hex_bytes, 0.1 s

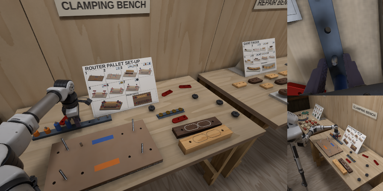R -349 547 517, 0 100 1, 36 1 -93, 30. Base. Head -18 36. Camera 582, 0 58 81, 100 0 0

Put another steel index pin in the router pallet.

800800800800800800FFF800800800800800
